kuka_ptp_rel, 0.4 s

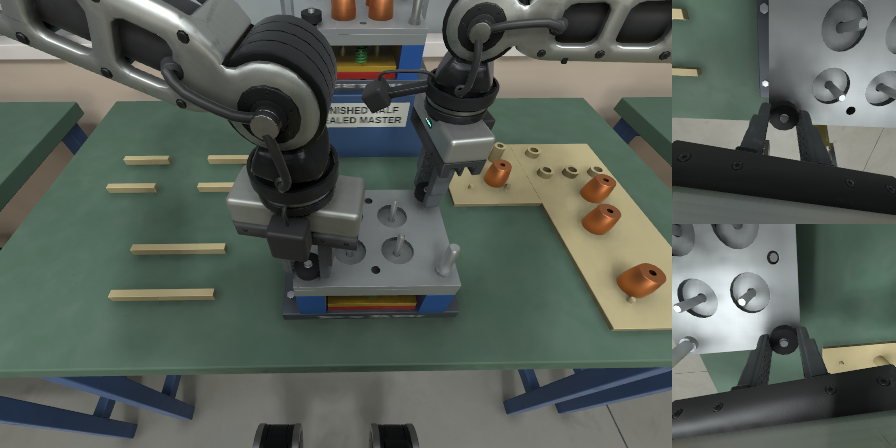R joints 103 37 -103 107 -81 82 -29, 416 -126 114, 0 0 -100, 99 14 0, 30. L joints 117 19 -112 124 -74 66 87, 297 33 114, 0 0 -100, -17 -99 0, 31. Torso joints 381. Base. Head 0 52. Camera 115 0 419, 62 0 -79, 0 -100 0

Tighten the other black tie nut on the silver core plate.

R: PTP_REL {A1 0.81, A2 -0.12, A3 -1.08, A4 0.04, A5 0.45, A6 -0.82, A7 47.94}
R: GRIP(0.0)
L: PTP_REL {A1 -4.54, A2 1.36, A3 4.00, A4 -0.16, A5 -2.69, A6 4.50, A7 -47.00}
L: GRIP(0.9)
